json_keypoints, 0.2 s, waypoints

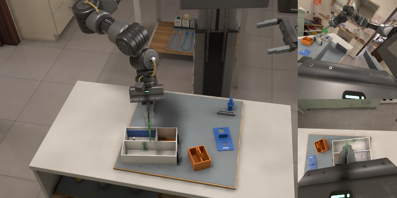R 655 -279 1024, 54 5 -84, 10 -99 0, 5. L 370 123 1153, 19 -98 -7, -94 -20 27, 110. Camera 1471 -172 1918, -72 -9 -69, -6 100 -6
{"right": {"points": [590.2, -285.6, 1125.1, 653.8, -266.7, 1024.4, 656.4, -291.4, 1024.4]}, "left": {"points": [346.8, 240.4, 1161.4, 308.8, 109.6, 1171.0, 431.0, 136.2, 1135.5]}}

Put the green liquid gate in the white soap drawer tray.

{"right": {"points": [604.0, -301.6, 1103.0, 670.2, -292.1, 1002.9, 670.1, -312.1, 1002.9]}, "left": {"points": [346.4, 240.4, 1161.4, 308.7, 109.7, 1171.1, 430.8, 136.4, 1135.5]}}
